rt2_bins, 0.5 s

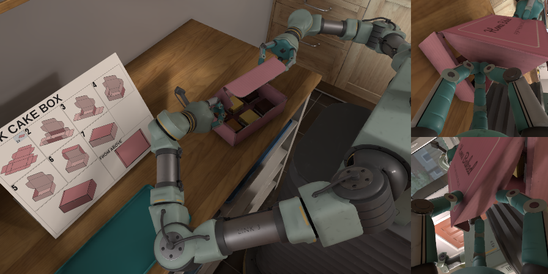R 433 -160 1002, -9 98 -18, -82 -17 -54, 57, tips 0 -36 147, 32 18 147, -31 18 146. L 476 56 967, -4 -90 -44, -1 -44 90, 0, tips 0 7 147, 5 -2 147, -5 -2 146. Base. Camera 103 619 1686, 37 -50 -78, -79 -61 1

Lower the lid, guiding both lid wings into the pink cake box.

0 121 130 119 123 102 128 157 128 128 128 128 128 128 128 128 128 125 129 119 128 128 128 198 128 128 128 128 128 128 128 128 128 128 128 128
